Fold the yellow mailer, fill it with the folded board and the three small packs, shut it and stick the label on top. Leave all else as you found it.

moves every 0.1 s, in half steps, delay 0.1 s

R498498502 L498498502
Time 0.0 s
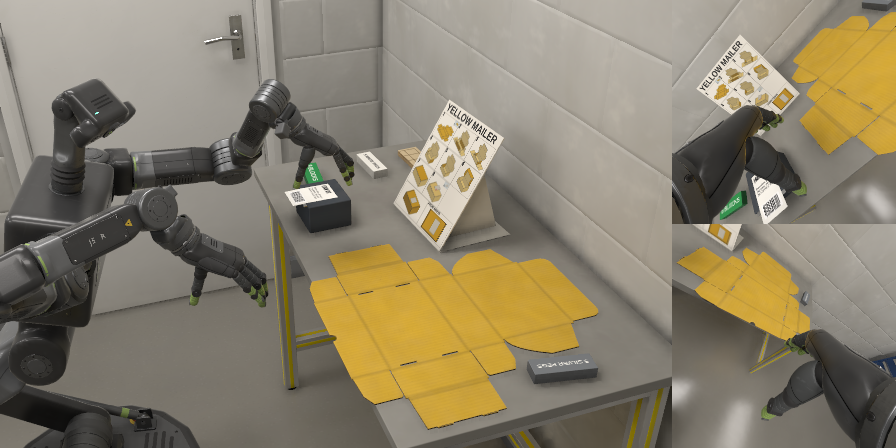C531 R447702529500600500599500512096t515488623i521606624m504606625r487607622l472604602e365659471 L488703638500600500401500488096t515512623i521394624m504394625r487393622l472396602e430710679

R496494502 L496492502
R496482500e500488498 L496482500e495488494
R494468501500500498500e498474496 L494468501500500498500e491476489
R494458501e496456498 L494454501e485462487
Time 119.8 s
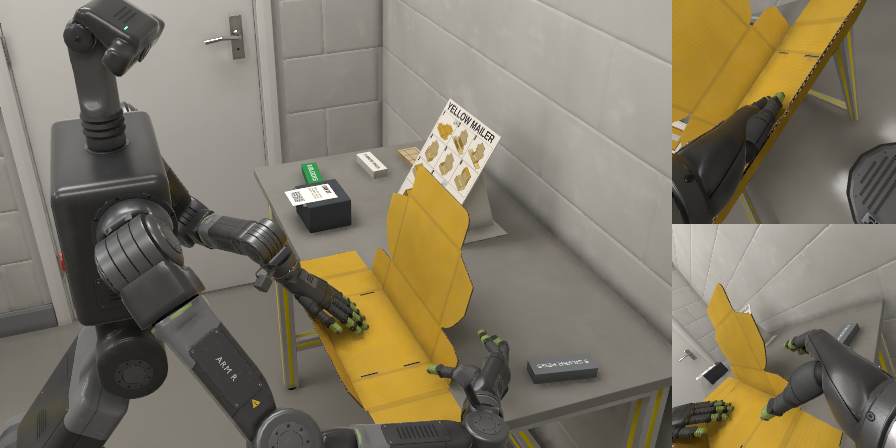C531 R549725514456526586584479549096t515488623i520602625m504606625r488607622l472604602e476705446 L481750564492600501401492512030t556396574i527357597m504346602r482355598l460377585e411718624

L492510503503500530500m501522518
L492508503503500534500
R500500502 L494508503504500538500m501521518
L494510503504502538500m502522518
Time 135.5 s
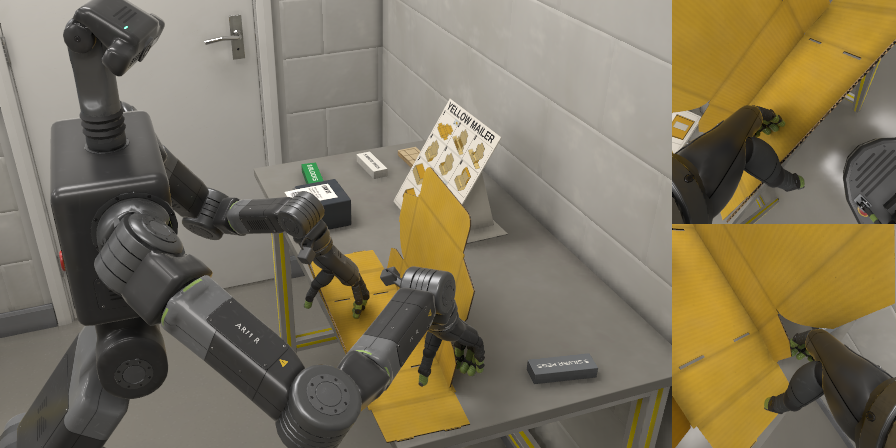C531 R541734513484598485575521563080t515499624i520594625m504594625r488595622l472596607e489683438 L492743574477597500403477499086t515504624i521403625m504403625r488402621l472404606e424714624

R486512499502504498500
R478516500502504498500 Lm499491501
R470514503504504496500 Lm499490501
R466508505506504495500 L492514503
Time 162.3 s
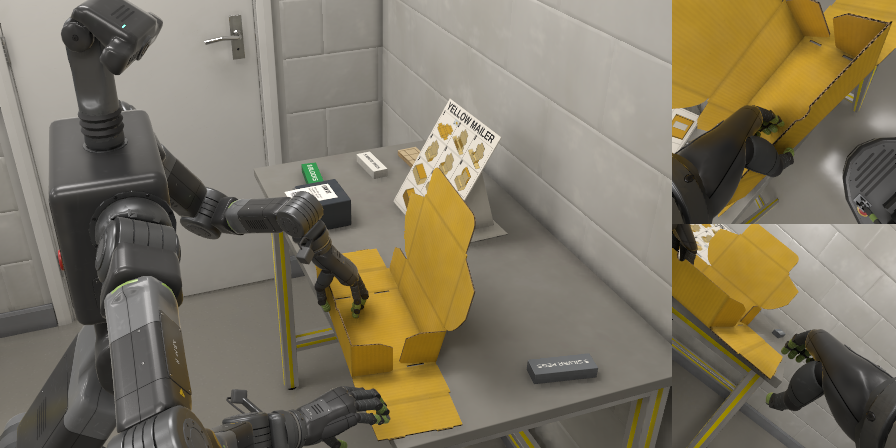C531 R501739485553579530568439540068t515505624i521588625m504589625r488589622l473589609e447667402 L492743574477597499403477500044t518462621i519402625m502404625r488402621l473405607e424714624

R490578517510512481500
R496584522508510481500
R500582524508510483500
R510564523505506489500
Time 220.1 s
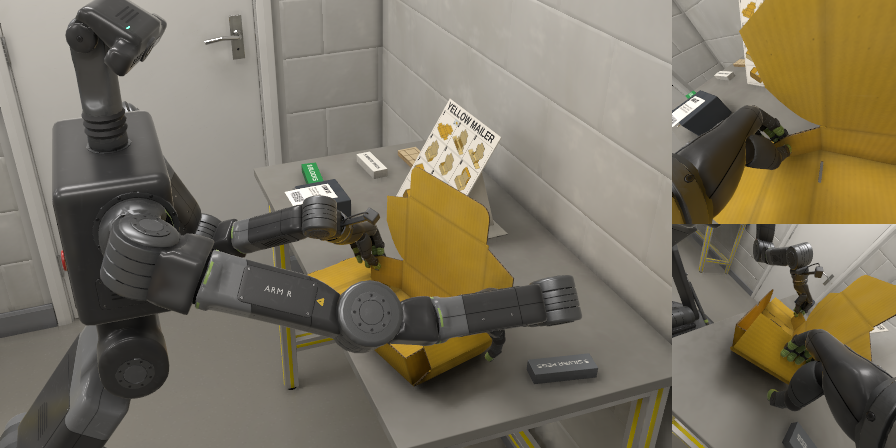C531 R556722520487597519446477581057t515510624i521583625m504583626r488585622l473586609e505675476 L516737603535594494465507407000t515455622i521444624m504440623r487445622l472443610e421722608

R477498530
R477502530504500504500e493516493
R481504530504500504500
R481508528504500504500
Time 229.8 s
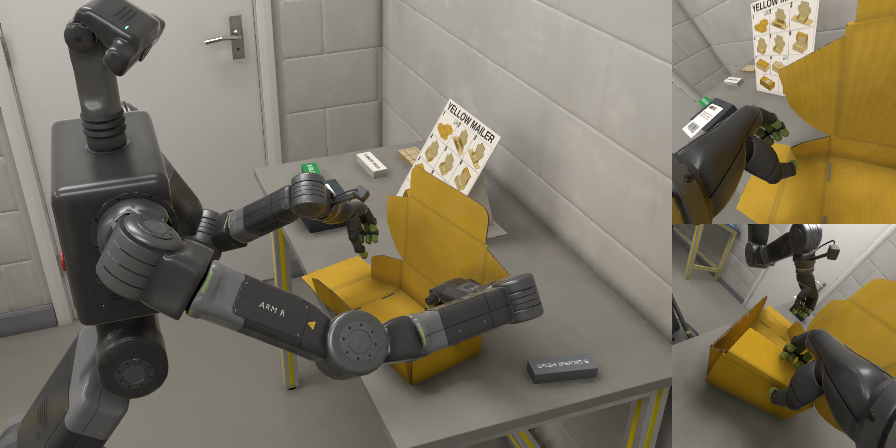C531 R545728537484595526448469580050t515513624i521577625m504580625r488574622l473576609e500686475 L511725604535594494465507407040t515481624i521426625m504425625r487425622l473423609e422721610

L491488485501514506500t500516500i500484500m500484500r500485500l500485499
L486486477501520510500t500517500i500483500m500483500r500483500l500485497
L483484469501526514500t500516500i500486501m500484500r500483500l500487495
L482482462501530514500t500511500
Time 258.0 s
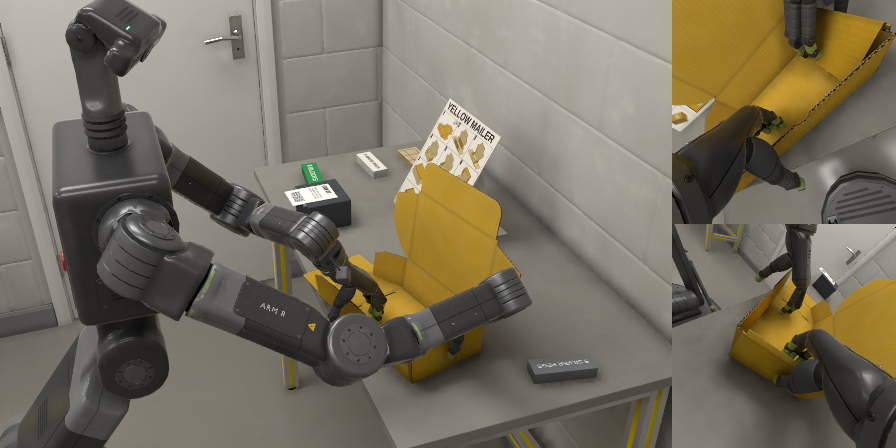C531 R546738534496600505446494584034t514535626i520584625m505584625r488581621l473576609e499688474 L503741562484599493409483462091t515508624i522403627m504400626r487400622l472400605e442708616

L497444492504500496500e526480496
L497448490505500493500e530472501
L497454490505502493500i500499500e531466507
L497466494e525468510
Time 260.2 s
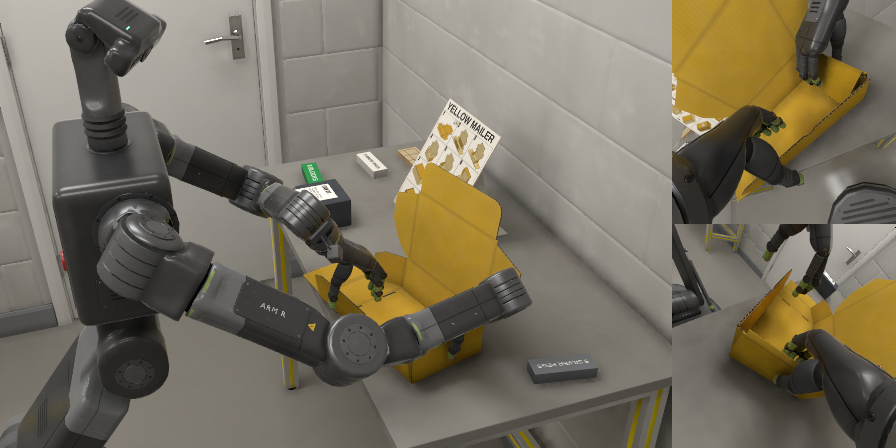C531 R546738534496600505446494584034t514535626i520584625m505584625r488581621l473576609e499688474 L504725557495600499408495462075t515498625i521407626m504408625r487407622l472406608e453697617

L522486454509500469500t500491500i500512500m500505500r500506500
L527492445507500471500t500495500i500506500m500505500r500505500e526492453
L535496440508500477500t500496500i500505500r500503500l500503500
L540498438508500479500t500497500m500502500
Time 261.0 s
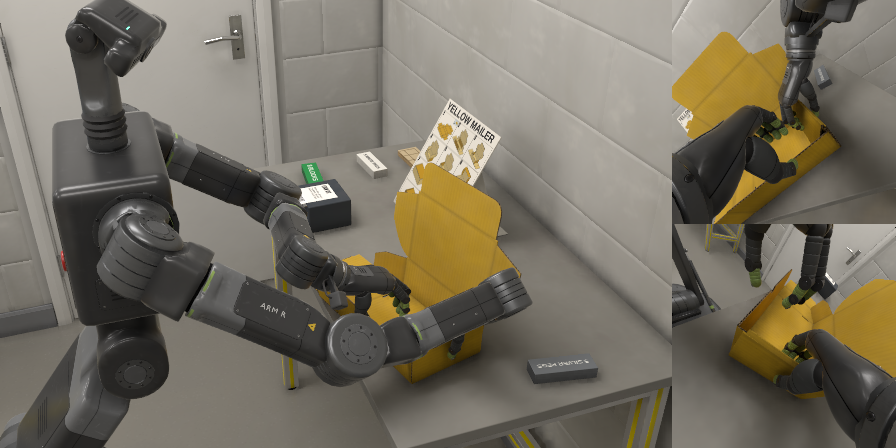C531 R546738534496600505446494584034t514535626i520584625m505584625r488581621l473576609e499688474 L519723536527596511411529464042t515479624i520423625m504422625r487420622l472418610e463692597

L528512459503502488500
L520512474501502492500
L513510485502500496500
hold
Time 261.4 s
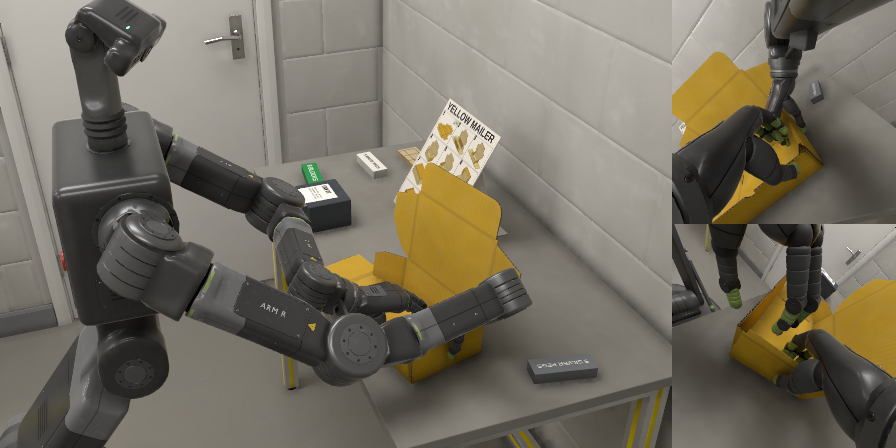C531 R546738534496600505446494584034t514535626i520584625m505584625r488581621l473576609e499688474 L526725527535593514414537465049t515485624i520421625m504421625r487420622l472418610e465690587

hold
hold
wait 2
L498500500
L500504500
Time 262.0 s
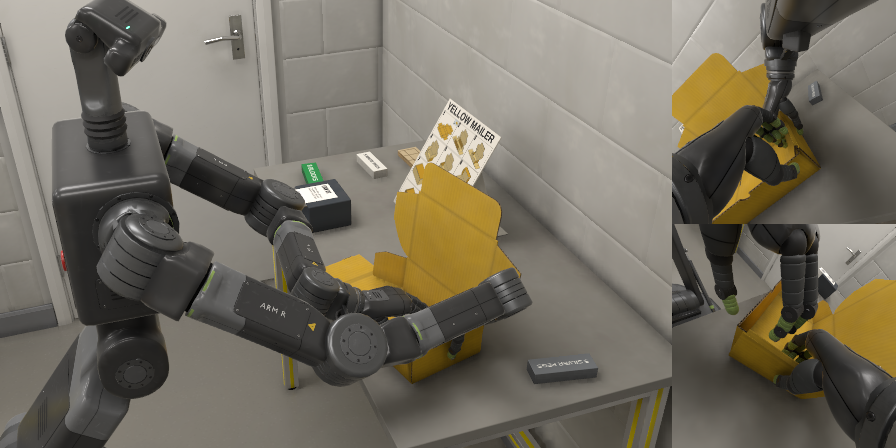C531 R546738534496600505446494584034t514535626i520584625m505584625r488581621l473576609e499688474 L526726526535592514414538465049t515485624i520421625m504421625r487420622l472418610e464691586

L500506500
L500506502
L498504502
L498504502
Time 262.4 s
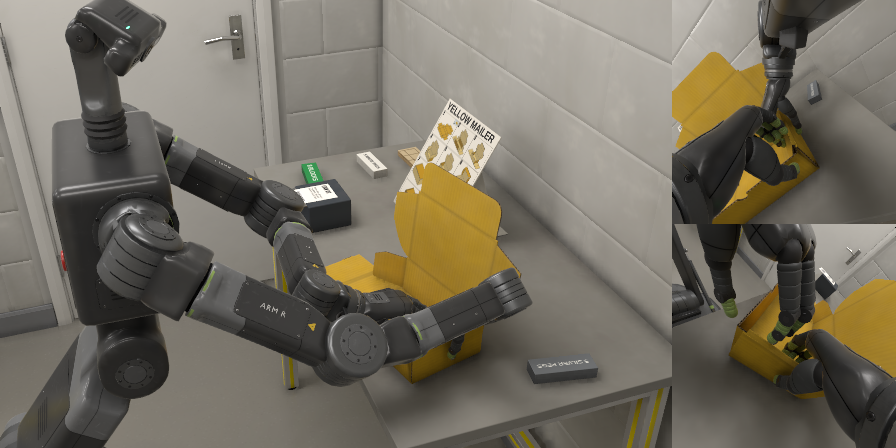C531 R546738534496600505446494584034t514535626i520584625m505584625r488581621l473576609e499688474 L527727526535593514414538465049t515485624i520421625m504421625r487420622l472418610e464691585

hold
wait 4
L498496500
hold
hold
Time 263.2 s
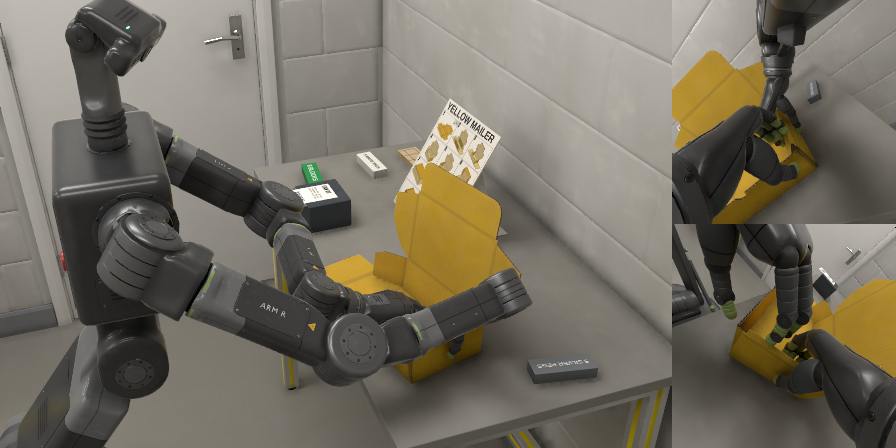C531 R546738534496600505446494584034t514535626i520584625m505584625r488581621l473576609e499688474 L527728526535593514414538465049t515485624i520421625m504421625r487420622l472418610e464691585

hold
L498500502
L498504502
L498508502
L498508502
L498506502
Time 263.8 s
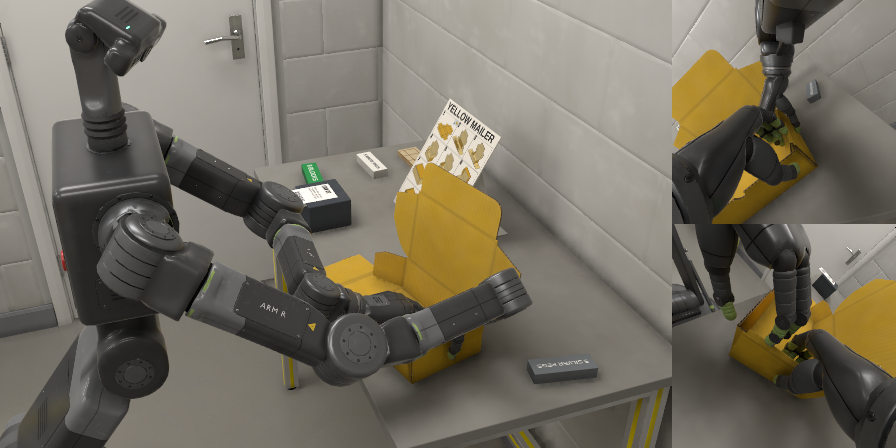C531 R546738534496600505446494584034t514535626i520584625m505584625r488581621l473576609e499688474 L527728526535592514414538465049t515485624i520421625m504421625r487420622l472418610e464692585

L498506502i501500500
hold
hold
Rt499500500i500506500m500506501r500506500l502499500 L500506502
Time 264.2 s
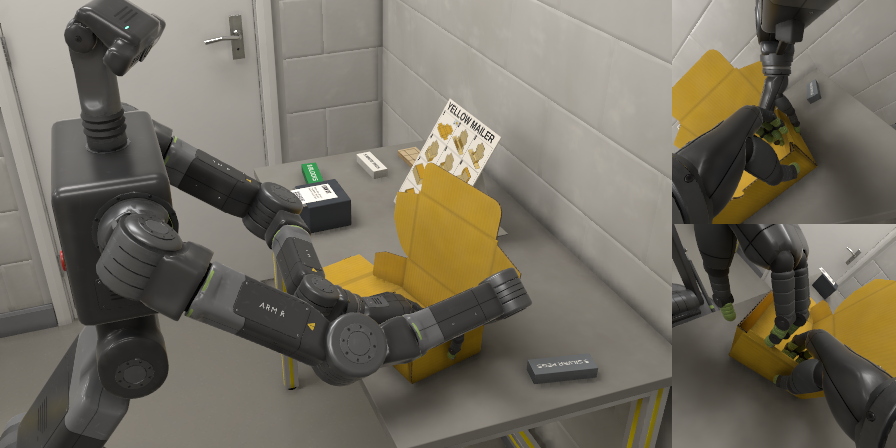C531 R546738534497600505446494584034t514535626i520584625m505584625r488581621l473576609e499688474 L527729526536592514415539465050t515485624i521420625m504421625r487420622l472418610e464692585

Rt498498500r501506500 L500508502i501501501
Rt497497500i499506500m500506501r501506500l502499500
Rt497497500i499506500m501505500r500506500l502498500 Li501502501
Ri500503500m501503499r500503500l502498500
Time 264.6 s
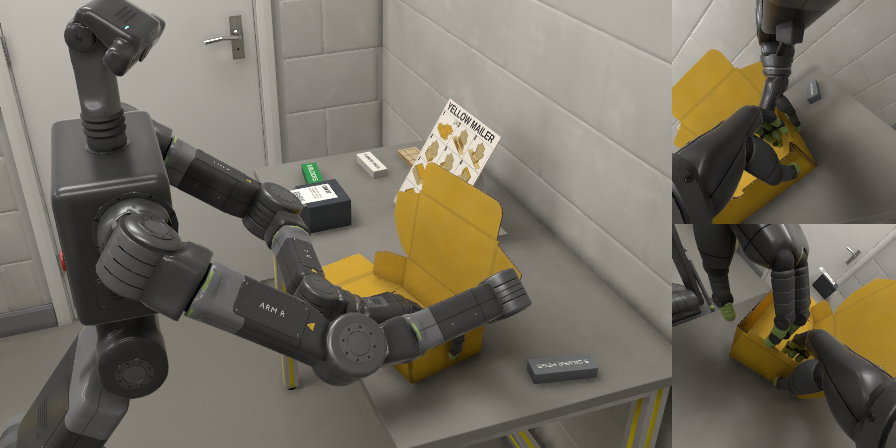C531 R546739534497600505446494584043t511532626i520590625m504590626r489588621l475576609e499688474 L527729526537592514415539465050t515486624i521420626m504421625r487420622l472418610e464692585

Rt501503500i501500500m500501499r499500500l502498500
Rt502504499 Li500502500
Ri500499500m499499500l501498501
Rl500498501
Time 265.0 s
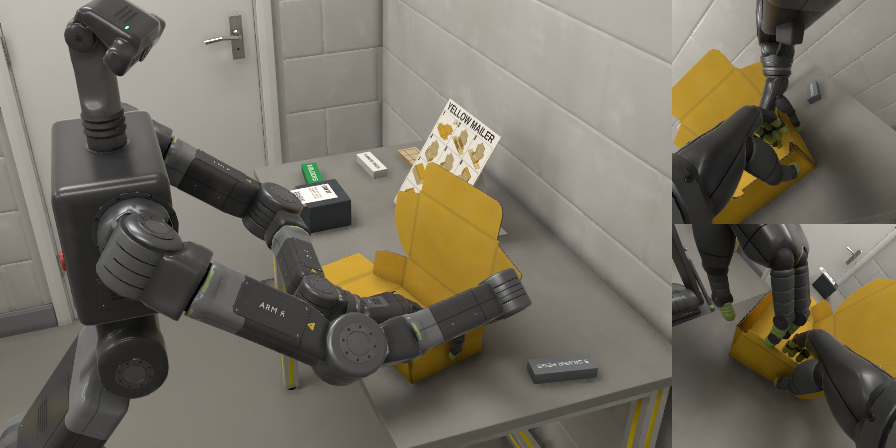C531 R546739534497600505446494584044t511533626i520592625m505592625r488589621l476576609e499688474 L527729526537592514415539465050t515486624i521420626m504421625r487420622l472418610e464692585

Rt502505499l499498501
Rt503508499l498500501 Li501502500
Rt503510498l498501500
Rt503510498l498503500
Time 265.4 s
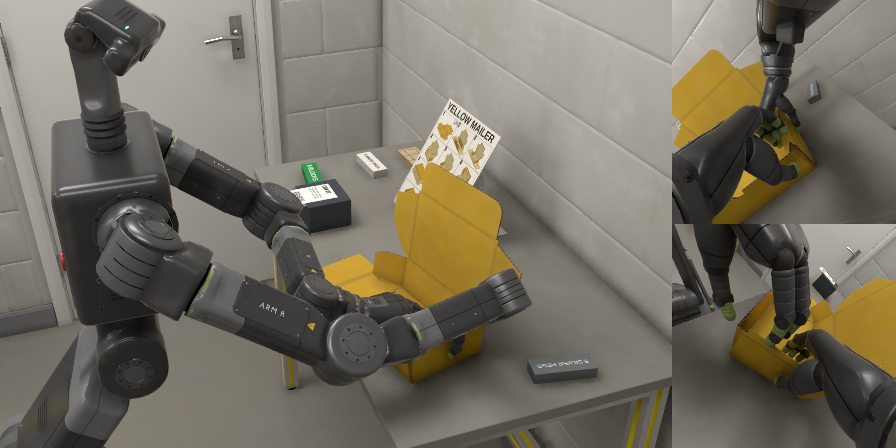C531 R546739534497600505446494584042t512535626i520592625m504592626r488589621l475576610e499688474 L527729526537592514415540465050t515486624i521420626m504421625r487420622l472418610e464692585

Rt503508499l499504500 L498512502i501503500
L498514502
Rt501498500l501501500 L498518504
Rt501495501m501499500l501501500 L498518504i501504500
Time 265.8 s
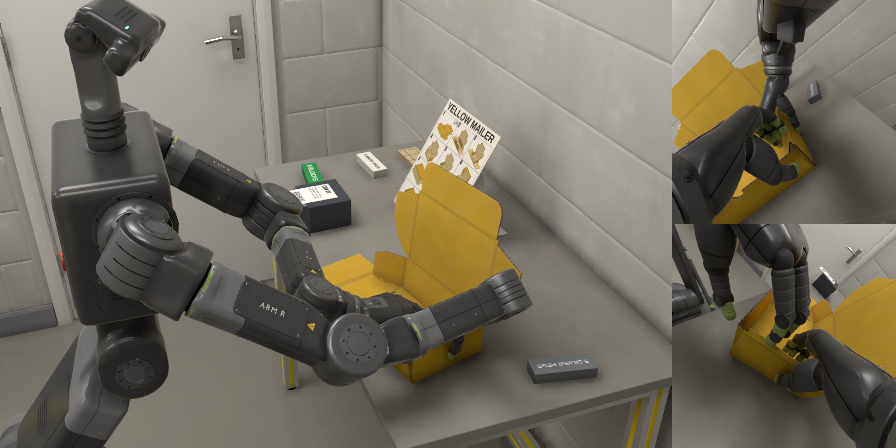C531 R546739533497600505446494584041t513536626i520592625m504592626r488589621l474581610e499688474 L527729526537592514415540465050t515486624i521419625m504421625r487420622l472418610e463692585

Rt501494501i500499500l500502500 L498520504
Rt501495500m501498499 L501520506
Rt500498500i501498500l499502500 L501520506i500506500
Rt500503500l499502500 L501522506i500507500
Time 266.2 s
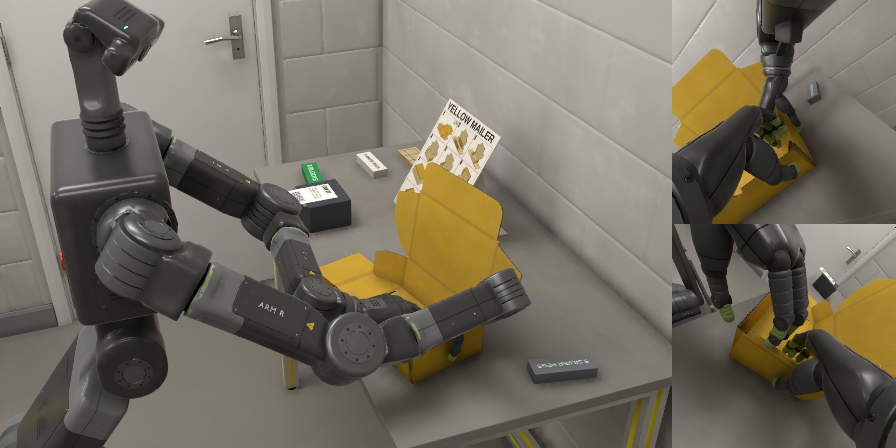C531 R546739534497600505446494584046t514530627i520591625m505591625r488589621l474583610e499688474 L526729525538591514416541465051t515486624i521418625m504421625r487420622l472418610e463693585

Rt500506499m499499501l499502500 L500500502500500500500
Rt500504499l500502500 Li500508500
Ri499500500m498499501l500503499
Rm498500501l499503499 Li500505500
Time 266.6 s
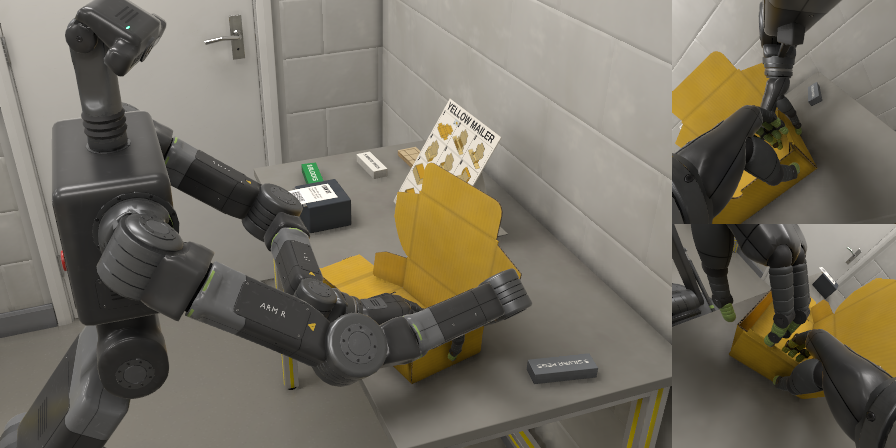C531 R546739534496600505446494584042t514533626i521591625m504591626r488589621l473587610e499688474 L527729526539591515416542465049t515486624i521422625m504421625r487420622l472418610e463693585

Rt500502499i498499500
Rt500503499m501500500l499502500
R498498502t500505499i499499501m502500499 L496508502
Rt500508498i500498501m503501499 L496514502i500504500
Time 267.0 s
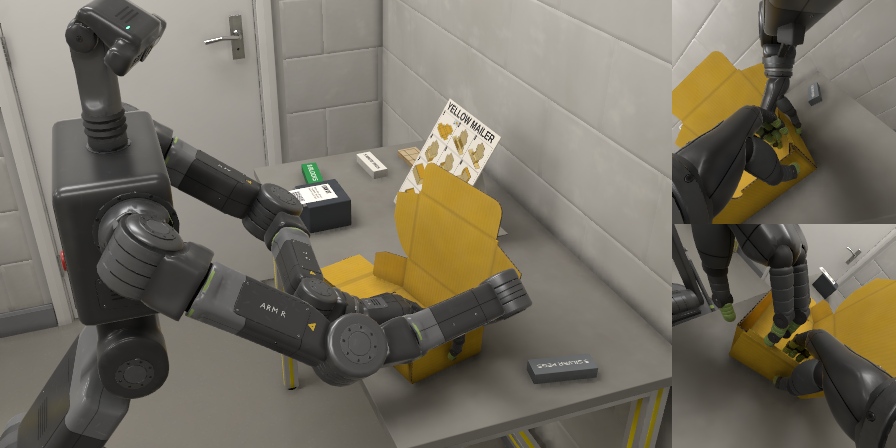C531 R546739534497600505446494584043t514534626i519591625m504592626r488589621l473587610e499688474 L527729526539591515416542465049t515486624i521422625m504421625r487420622l472418610e463693585

Rt500509498i501498501m503501499l500502499 L496520504
Rt500510498i502499500m501500500 L496522504
Rt501510498i503501500m499499500 L497524506i501505500
L499526506
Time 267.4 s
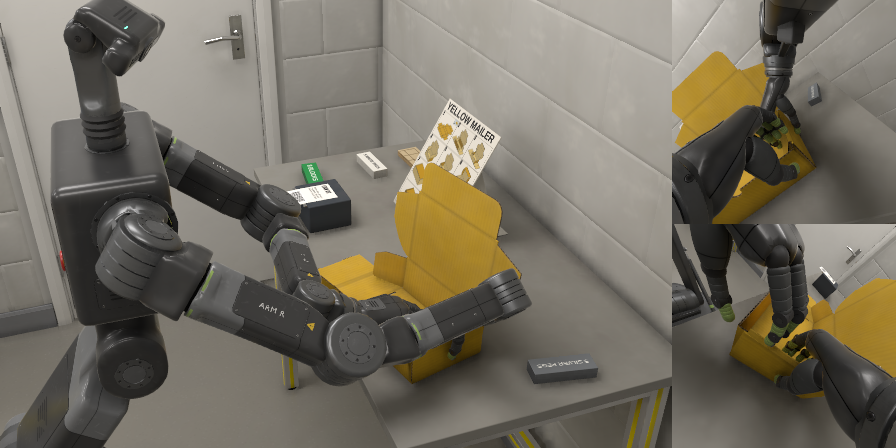C531 R546739533497600505446494584041t513536626i520592626m506592625r488589621l473589609e499688474 L526729525541590514417543465050t515486624i521419625m504421625r487420622l472418610e463693585

Rt500501499i499500499l500499500 L499526508
Rt499498500i497501499m499499500 L501526508i501508500
Rt499497500m498498500l500499501 L501528508
Ri499499500m498498501l500498501 Li500510500
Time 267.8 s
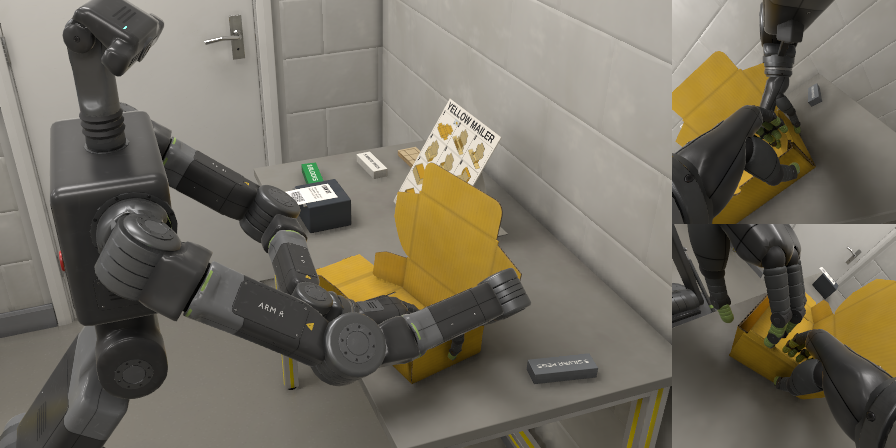C531 R546739534497600505446494584045t512533626i519593625m505592625r488589621l473588609e499688474 L526730525542590514417544465051t515486624i522418625m504421625r487420622l472418610e462694585

Rt501502499i501499500m499498501l499500500 L501528510
Rt501506499m500498501l500502499 L503530510i500512499
Rt502510498m501498500 Li500513499
Rt502511498m502499499l501500500
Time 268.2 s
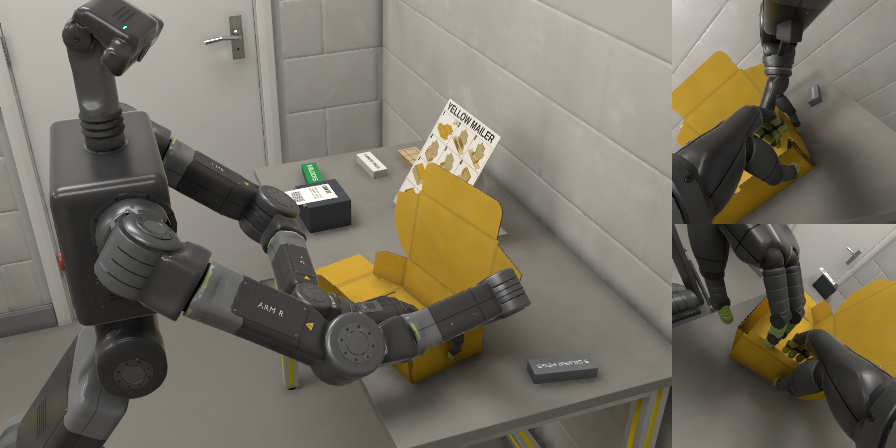C531 R546739534497600505446494584044t512533626i520592625m504591626r488589621l473589609e499688475 L526730525543589514418545465052t515486624i522417625m504421625r487420622l472418610e462694585

Rt503511498m503500499 Li499514500
Li499515500
hold
Rt501500499m498499500l499501500 L501522510i500516499
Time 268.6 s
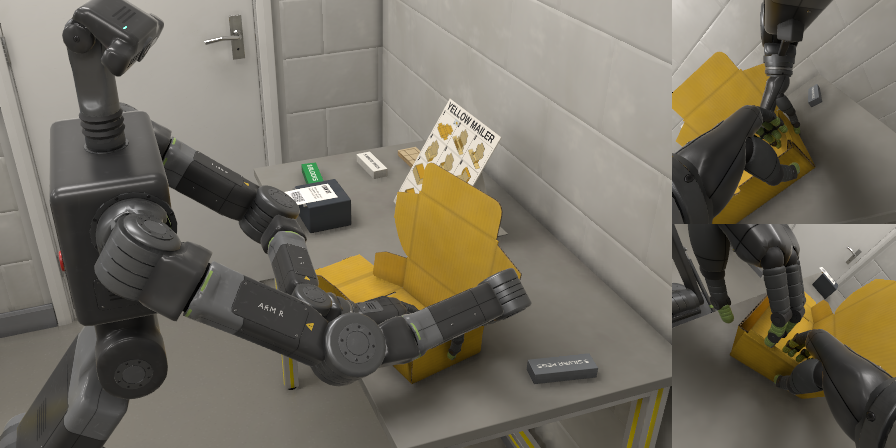C531 R546739533497600505446494584041t513535626i520592625m506592625r488589621l474588609e499688474 L526730525543589514418545465051t515486624i521417625m504421625r487420622l472418610e462694585

Rt500498500i500499501 L501516510i500517499
Rm497498501 L503510510
Rt501502500 L501510508i500516499
Rt501504499i500499500 L499508506i500515498
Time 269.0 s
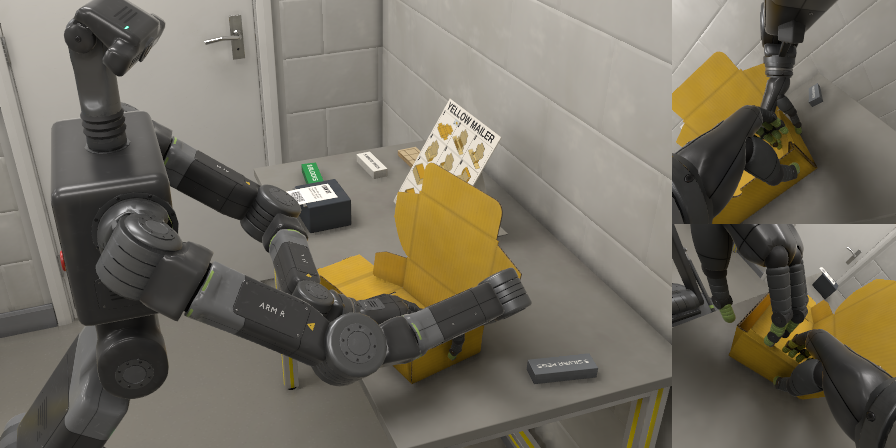C531 R546739534497600505446494584044t513533626i520592626m504591626r488589621l473589609e499688475 L527729526541590515417544465049t515486624i521421626m504421625r487420622l472418610e463694585

Rt501506499i500501500 L496508504
Rt501507498i500501499m501499499 L496508502
Rt501508498m503500499 Li499512498
Rt501508498i500499500m503501499 Li499511499
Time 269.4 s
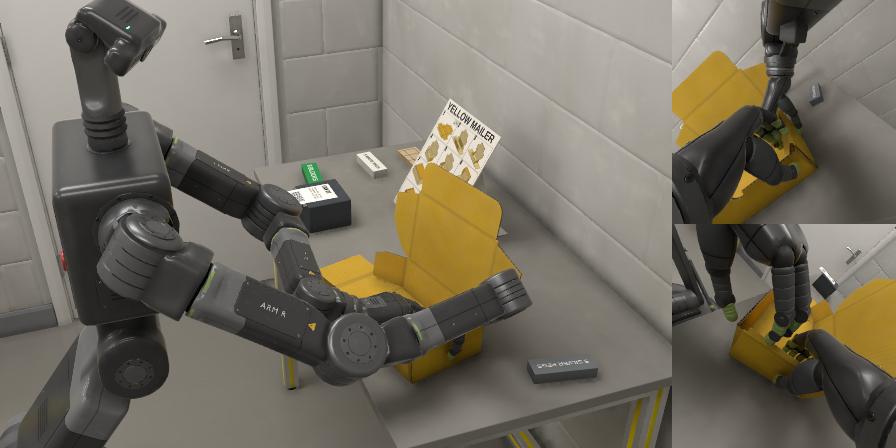C531 R546739534497600505446494584042t514535625i520593625m504592626r488589621l473589609e499688474 L527729526540590515417543465048t515486624i522423625m504421625r487420622l472418610e463693586

Rt501508498m502500499 Li499510499
hold
Rt500503499i500498500m497498501 Li500509499
Ri500497500r501498500 L494508503
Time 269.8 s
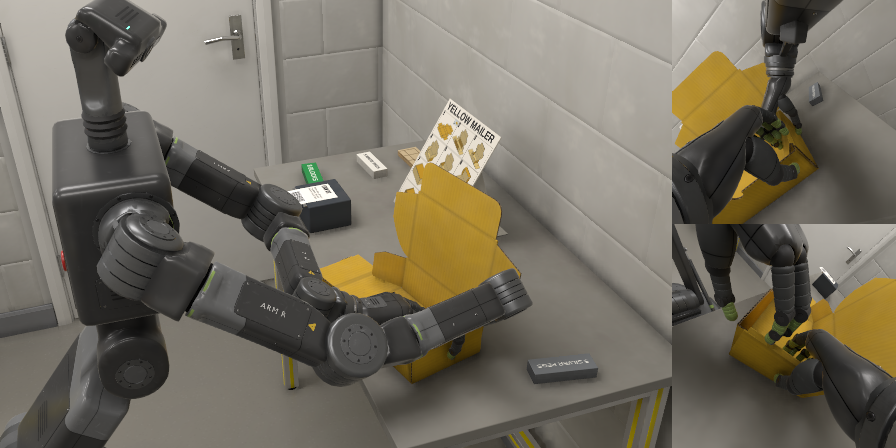C531 R546739534497600505446494584041t514536625i520593625m506592625r488589621l473589609e499688474 L527729526540591515416542465049t515486624i521423626m504421625r487420622l472418610e463693586

Ri500497500m497497501 L494506503500500502500
Ri500497500m499497501 L494506501502500498500i499508498
Rt500505499r499500500 L494506501504500496500
Rt500506499i500499501m502499500 L494504501503500494500i499506499
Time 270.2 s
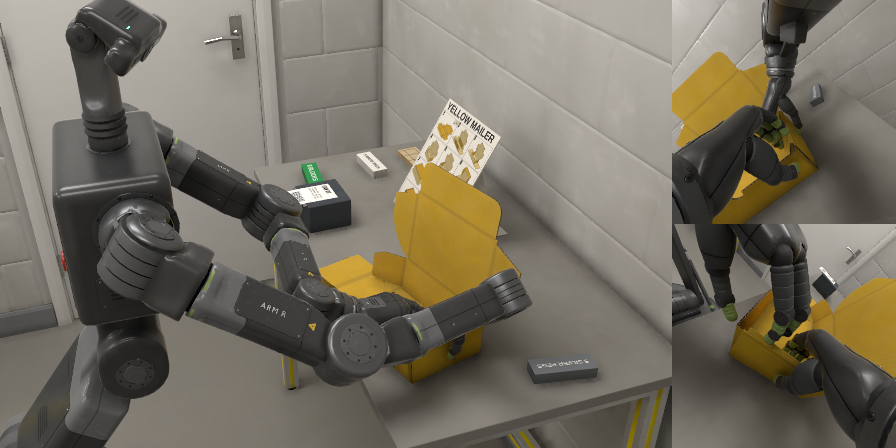C531 R546739534496600505446494584040t514535625i520590625m503590626r489588621l473589609e499688474 L527729526542590515417544465048t515486624i521424625m504421625r487420622l472418610e463693586

L496504500503500494500
L496504500503500494500i500504500
L496504500503500494500i500502500
L496504500501500494500i500501500
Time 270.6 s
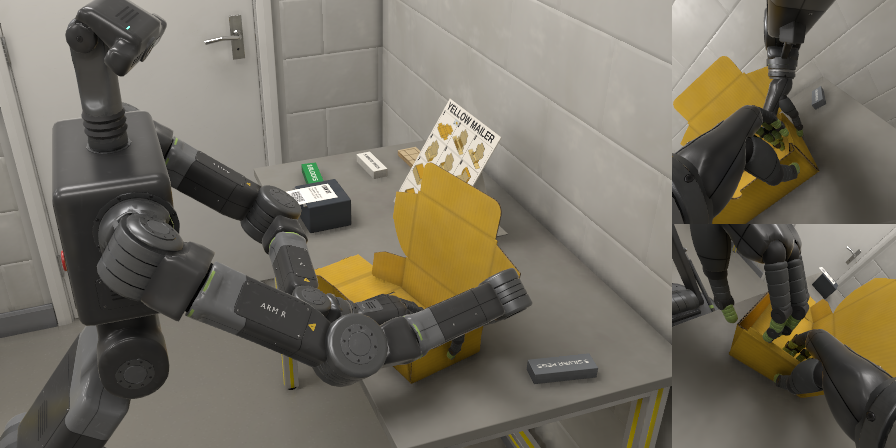C531 R546739534497600505446494584039t514536625i520591626m505591626r488588621l473589609e499688474 L527729526546587518420549467047t515486624i521425625m504421625r487420622l472418610e462694585

hold
Li501500500
L498500502i500499500
Li500499500
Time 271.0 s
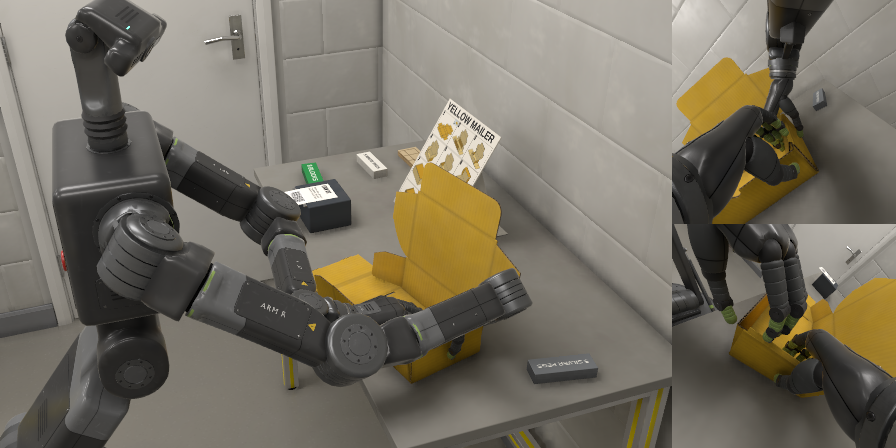C531 R546739534497600505446494584039t514536625i520591626m505591626r488588621l473589609e499688474 L527729526548586518421552467048t515486624i521424625m504421625r487420622l472418610e462694585

L498500502i500499500
Li500498500
hold
Li500498500
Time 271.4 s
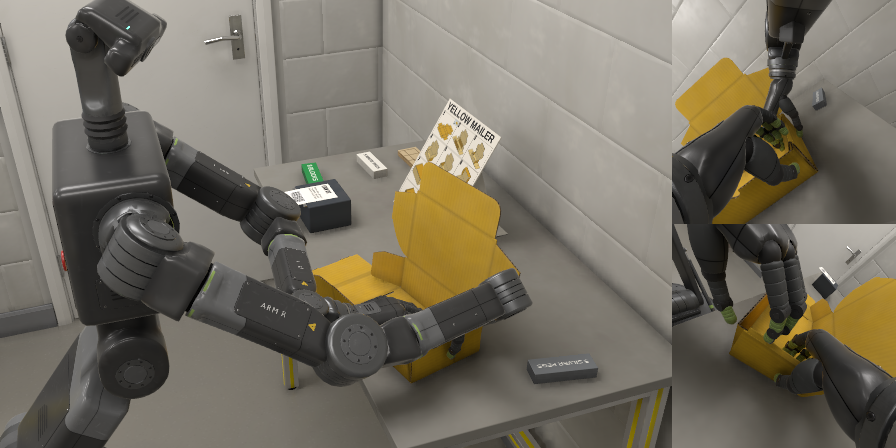C531 R546739534497600505446494584039t514537625i520591626m505591626r488588621l473589609e499688474 L527730526548586518421551467049t515486624i521422625m504421625r487420622l472418610e462694585

hold
Li501499501
Lt502484501
hold
Lt501488500
Lt500492499
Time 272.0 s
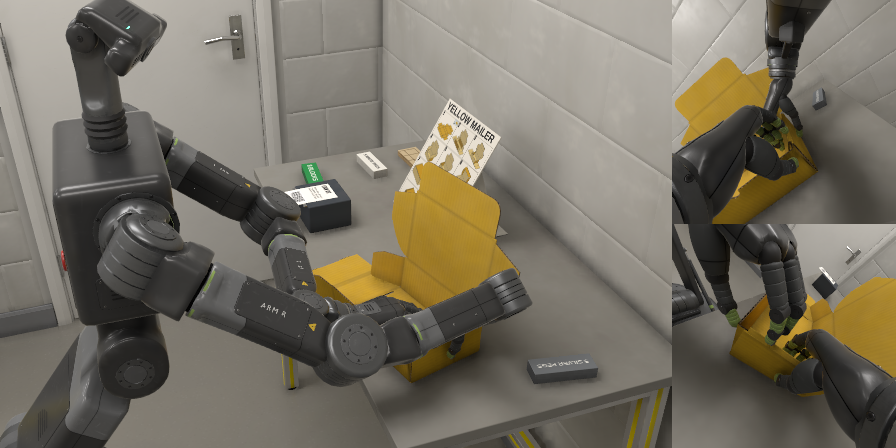C531 R546739534497600505446494584038t514537625i520591626m505591626r488588621l473589609e499688474 L527730526548586518421551467040t517475625i522420626m504421625r487420622l472418610e462694585

Lt500491498
Lt500491498
Lt500494498
Lt500498498
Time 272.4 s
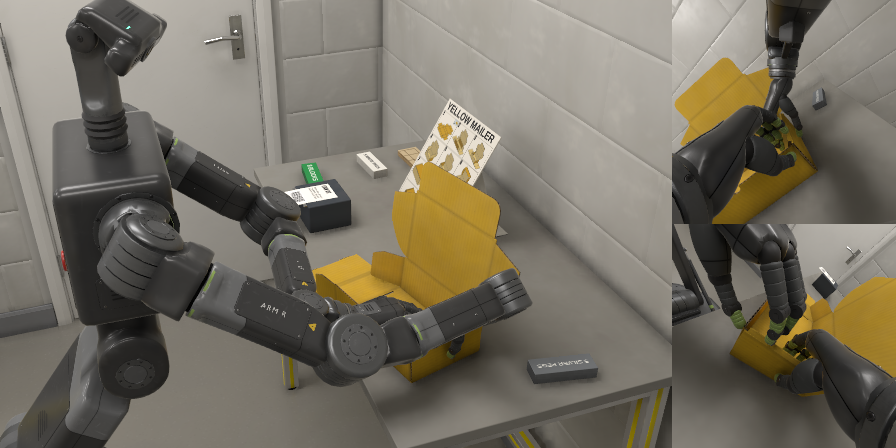C531 R546739534497600505446494584038t514537625i520591626m505591626r488588621l473589609e499688474 L527730526548586518421551467032t517468624i522420626m504421625r487420622l472418610e462694585

Lt499502499
hold
Lt498505502
Lt498505503
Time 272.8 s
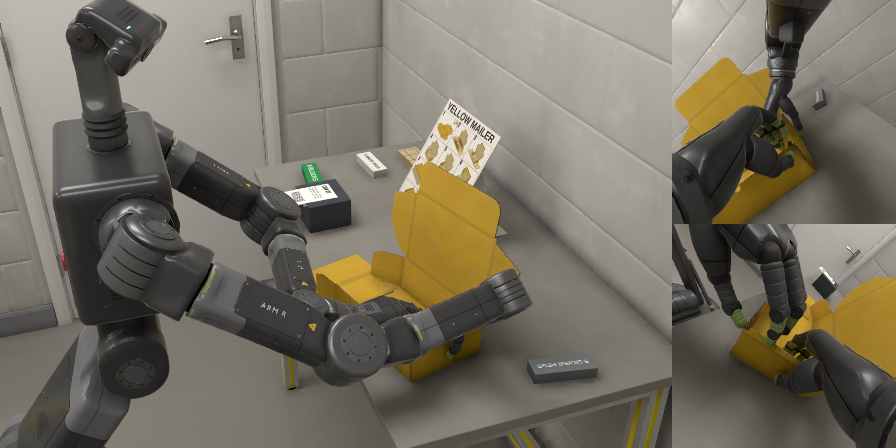C531 R546739534497600505446494584038t514537625i520591626m505591626r488588621l473589609e499688474 L527730526548586518421551467032t516468623i522420626m504421625r487420622l472418610e462694585

Lt498503502
Lt499499501
Rt500502499i500501499m500501499r501500500 Lt500496499
Rt500501499i500502499m499501499 Lt501495498
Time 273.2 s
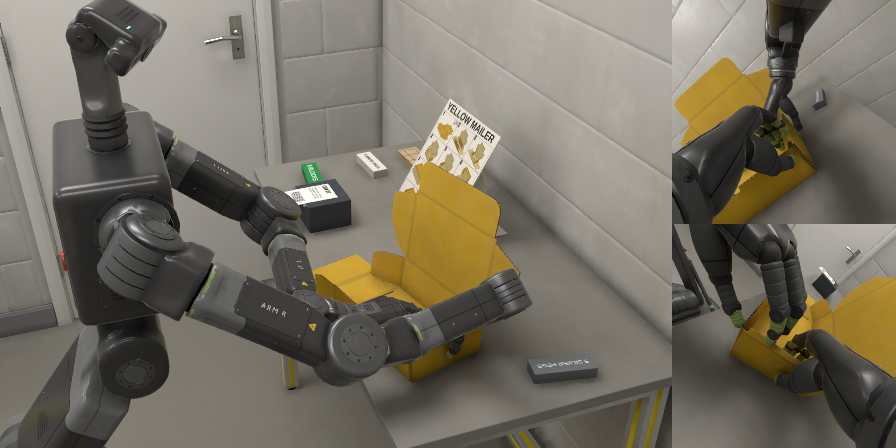C531 R546739534497600505446494584038t514537625i520591626m505591626r488588621l473589609e499688474 L527730526548586518421551467036t514472626i522420626m504421625r487420622l472418610e462694585

Rt500499499i500503498m499501498 Lt500498498
Rt500500499
Rt500503498i500499500m500499500 Lt500499498
Rt501507498 Lt501497498
